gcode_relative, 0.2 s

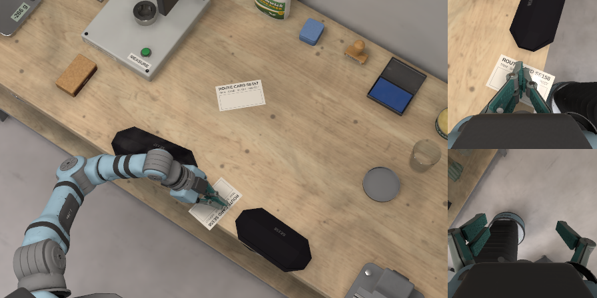R 551 -212 920, 0 0 -100, 0 -100 0, 120. L 453 336 926, 54 -28 -79, -49 -87 -3, 0. Camera 400 -216 2759, 5 35 -93, 98 -19 -2

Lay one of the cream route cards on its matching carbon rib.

T2 G91 G1 X-3.1 Y-3.5 Z-0.1 A-0.1 B0.3 C0.0 S0.0
